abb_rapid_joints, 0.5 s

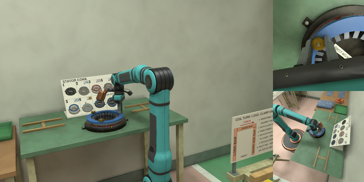R joints 8 -9 112 0 77 -52, 557 -67 77, 0 0 -100, -70 71 0, 27. Base. Camera -961 764 641, 82 -52 -24, -55 -84 -5
MoveAbsJ [7.7,-8.7,112.0,0.0,76.6,-52.4], vmax, fine, tool0;
g_MoveTo 27.0;
Set_base [0.0,0.0,0.0];

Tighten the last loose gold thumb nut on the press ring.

MoveAbsJ [7.7,-8.6,111.9,0.1,76.6,17.7], vmax, fine, tool0;
g_MoveTo 0.0;
Set_base [-0.1,-0.1,0.0];
